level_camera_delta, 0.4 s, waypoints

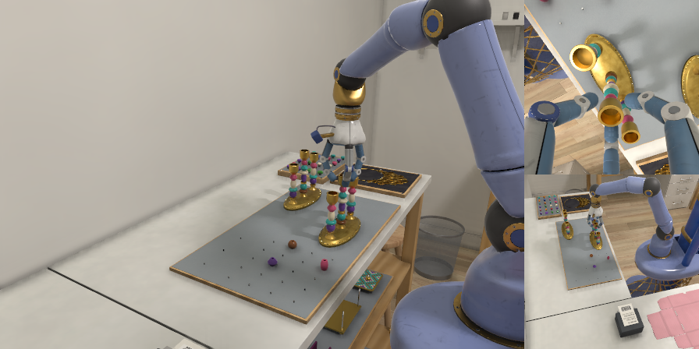R 200 351 981, 0 100 0, 0 0 100, 36, tips 0 -26 147, 22 13 147, -22 12 146. Base. Camera 1330, 0 33 94, 100 0 0

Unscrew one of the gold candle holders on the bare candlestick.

R501499500500601500500t500500500i500501500m500499500 B500500500
